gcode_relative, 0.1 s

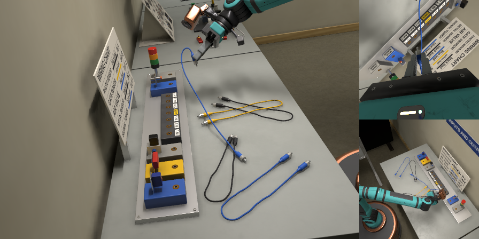R 582 -424 167, 81 9 -57, 30 78 55, 13. Camera 1005 703 627, -24 -83 -50, -93 35 -14

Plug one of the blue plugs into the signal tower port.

G91 G1 X3.0 Y-17.0 Z-2.5 A-3.3 B-0.6 C-0.1 S0.0
